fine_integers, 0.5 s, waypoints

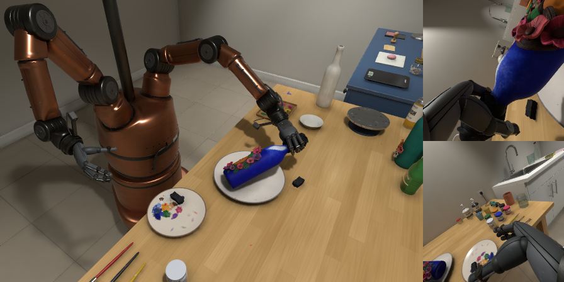R 332 -389 190, 71 64 -30, 61 -77 -18, 81, tips 13 -10 103, 18 89 104, 3 89 105, -11 90 102. L 756 56 112, 57 -9 -82, -57 68 -47, 37, tips 20 3 104, 20 -43 103, 5 -50 99, -11 -51 99. Camera 895 -713 739, -42 66 -63, 84 55 1
33240,-38937,18986,-21010,-5763,-14317,8060,1253,-1025,10332,1775,8897,10428,330,8946,10526,-1055,8988,10218,75602,5633,11243,-10032,23857,-4309,3700,1980,310,10405,1965,-4308,10343,504,-4992,9894,-1129,-5053,9863

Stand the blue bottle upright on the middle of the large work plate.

33202,-38920,19001,-21010,-5766,-14321,8060,1252,-1025,10333,1776,8897,10428,329,8946,10527,-1056,8988,10219,72578,2190,23000,-5839,21771,937,2196,1508,-707,10434,1654,-3229,9811,419,-4040,9316,-970,-3973,9311
